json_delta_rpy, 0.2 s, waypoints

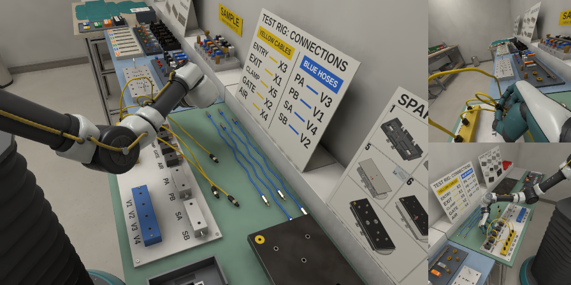R 526 -207 948, -30 68 -67, 91 41 2, 2, tips 18 34 107, 18 58 108, 6 46 62, -10 44 55, -22 42 51. Base. Camera -165 -668 1480, 72 27 -64, 35 -94 0

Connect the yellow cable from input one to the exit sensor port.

{"arm": {"position": {"x": 7.6, "y": -25.7, "z": 51.2}, "rotation": {"roll": -9.7, "pitch": -3.2, "yaw": -0.7}, "grip": 0.00, "thumb": {"thumb_x": 2.0, "thumb_y": 14.0, "thumb_z": -8.0}, "index": {"index_x": 3.0, "index_y": -13.0, "index_z": -8.0}, "middle": {"middle_x": 0.0, "middle_y": -1.0, "middle_z": 1.0}, "ring": {"ring_x": -0.4, "ring_y": -0.4, "ring_z": 0.5}, "little": {"little_x": 0.4, "little_y": 0.0, "little_z": 0.1}}, "base": {"forward": -0.1, "left": -0.1, "turn_left": 0.0}}
